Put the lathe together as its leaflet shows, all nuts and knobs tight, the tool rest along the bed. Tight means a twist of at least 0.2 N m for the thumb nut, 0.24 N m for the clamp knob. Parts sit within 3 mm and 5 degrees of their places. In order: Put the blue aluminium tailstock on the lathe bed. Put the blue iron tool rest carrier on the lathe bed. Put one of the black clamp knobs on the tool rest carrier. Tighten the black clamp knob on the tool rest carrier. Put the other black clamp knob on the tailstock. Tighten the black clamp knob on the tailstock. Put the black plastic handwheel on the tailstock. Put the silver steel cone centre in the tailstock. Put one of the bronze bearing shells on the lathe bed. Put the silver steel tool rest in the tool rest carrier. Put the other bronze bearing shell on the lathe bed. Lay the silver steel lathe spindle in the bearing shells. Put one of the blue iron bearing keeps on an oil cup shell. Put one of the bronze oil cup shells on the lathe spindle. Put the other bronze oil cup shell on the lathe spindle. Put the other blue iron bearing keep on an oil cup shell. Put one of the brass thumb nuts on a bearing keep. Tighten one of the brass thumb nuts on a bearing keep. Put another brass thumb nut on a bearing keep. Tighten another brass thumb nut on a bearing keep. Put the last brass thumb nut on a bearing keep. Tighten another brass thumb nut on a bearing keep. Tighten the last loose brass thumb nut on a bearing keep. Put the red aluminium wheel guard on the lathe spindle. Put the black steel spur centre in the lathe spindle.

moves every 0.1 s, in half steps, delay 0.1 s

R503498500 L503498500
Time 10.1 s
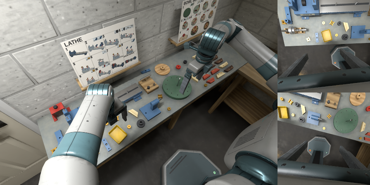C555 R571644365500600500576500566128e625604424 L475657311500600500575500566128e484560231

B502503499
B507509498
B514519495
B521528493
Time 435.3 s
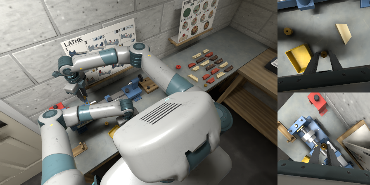C555 R423682367500600500526500596024e505615388 L489727340500600500582500557039e410650313

R501498498500540500500
R501498498500540500500
R501498498500542500500
R501498498500540500500
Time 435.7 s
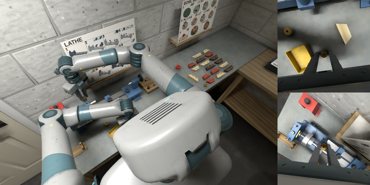C555 R423682367500600500547500588024e505615388 L489727340500600500582500557039e410650313

R501498498500540500500
R501498498500540500500
R501498498500540500500
R501498498500542500500
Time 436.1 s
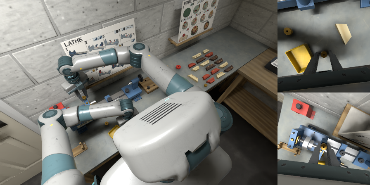C555 R423682367500600500566500575024e505616388 L489727340500600500582500557039e410650313

R503498500500542500500
R503498500500540500500
R503498500502540501500
R503498500502540501500
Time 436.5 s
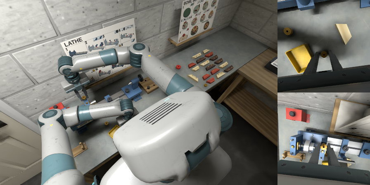C555 R422682367500600500582500557024e505616388 L489727340500600500582500557039e410650313

R501498498500540500500
R501498498500538500500
R501498498500526500500
hold
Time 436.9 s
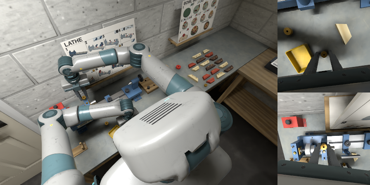C555 R422682367500600500593500538024e505616388 L489727340500600500582500557039e410650313

hold
hold
hold
R501498498500520500500
R501498498500550500500
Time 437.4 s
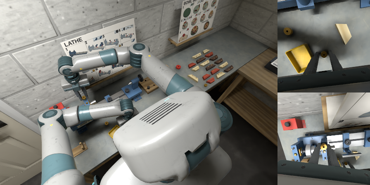C555 R422682367500600500594500534024e505616388 L489727340500600500582500557039e410650313

R501498498500578500500
R501498498500592500500
R501498498500596500500
R501498498500598500500
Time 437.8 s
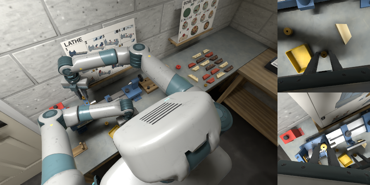C555 R422682367500600500600500493024e505616388 L489727340500600500582500557039e410650313

R501498498500598500500
R501498498500598500500
R503498500502598501500
R503498500502598501500
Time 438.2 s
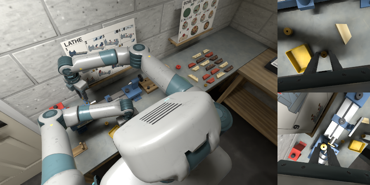C555 R422683367500600500581500441024e505617388 L489727340500600500582500557039e410650313

R503498500500598500500
R503498500500598500500
R501498498500598500500
R501498498500596500500
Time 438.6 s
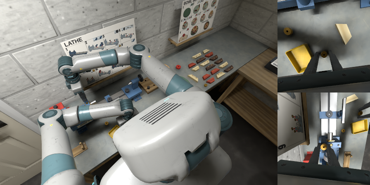C555 R422683367500600500537500407024e505617388 L489727340500600500582500557039e410650313

R501498498500596500500
R501498498500598500500
R501498498500598500500
R501498498500598500500
